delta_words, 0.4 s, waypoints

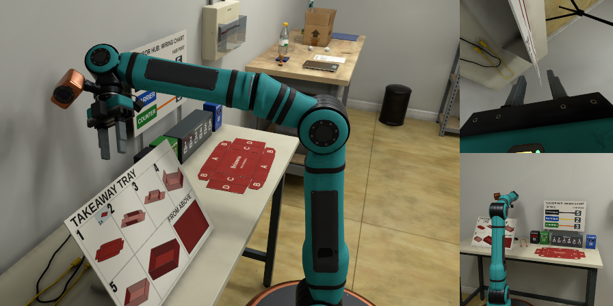R -248 451 868, 19 71 -68, 82 -50 -29, 42. Base. Camera 767, 2 45 89, 100 -5 0

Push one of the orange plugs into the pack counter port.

R right 31 down 71 near 5 tipaway 0 B500500500
